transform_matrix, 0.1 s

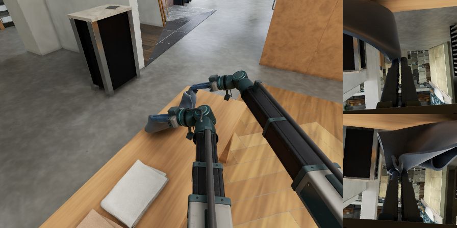R 934 -100 611, 64 65 -41, -71 70 0, 4. L 742 136 613, 65 65 -41, -71 71 0, 4. Camera 98 204 1158, 76 -16 -63, -23 -97 -2
right matrix: -0.292 -0.713 0.638 0.934 -0.291 0.701 0.651 -0.100 -0.911 0.004 -0.412 0.611; gripper: 0.004
left matrix: -0.284 -0.709 0.646 0.742 -0.291 0.705 0.646 0.136 -0.914 -0.005 -0.406 0.613; gripper: 0.004

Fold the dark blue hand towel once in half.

right matrix: -0.168 -0.714 0.680 0.954 -0.161 0.700 0.695 -0.083 -0.973 0.007 -0.232 0.653; gripper: 0.000
left matrix: -0.163 -0.708 0.687 0.741 -0.168 0.706 0.688 0.159 -0.972 -0.003 -0.234 0.654; gripper: 0.005
